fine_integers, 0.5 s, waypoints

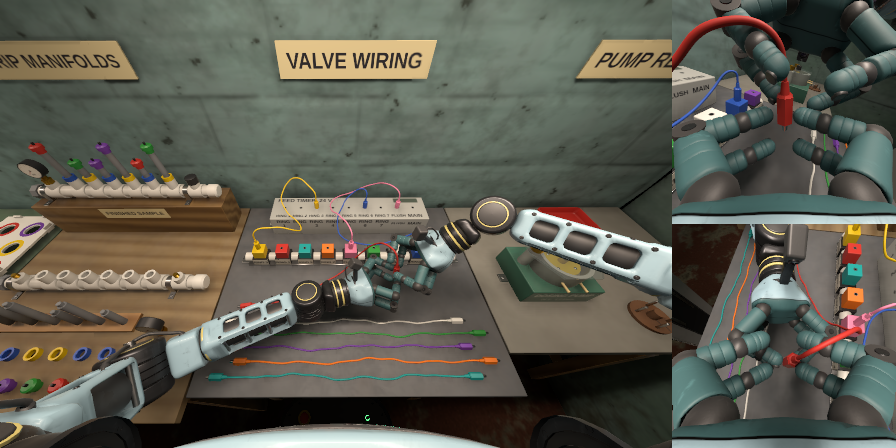R 378 -127 142, -13 71 -70, 98 17 -1, 22, tips 18 -20 109, 19 19 109, -19 19 109, -19 -19 109. L 386 -154 110, 27 -96 -1, -94 -26 23, 17, tips 18 16 109, 19 -17 109, -19 -16 109, -19 17 109. Base. Head 0 49. Camera 131 -1 590, 66 0 -75, 0 -100 0
37755,-12667,14178,-15729,-18709,-6597,2226,1848,-1964,10940,1857,1882,10933,-1857,1909,10893,-1857,-1947,10913,38573,-15351,10979,14859,-8775,12349,1661,1848,1565,10860,1857,-1716,10942,-1857,-1637,10869,-1857,1672,10880,0,0,0,-12,8496

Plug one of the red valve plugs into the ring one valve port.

37765,-12484,14125,-15735,-18691,-6630,2233,1848,-1984,10919,1857,1874,10939,-1857,1941,10876,-1857,-1966,11001,38593,-15854,10949,14911,-8780,12349,2082,1845,1990,11182,1857,-1773,10972,-1857,-1666,10886,-1857,1701,10896,0,3,0,-19,8498
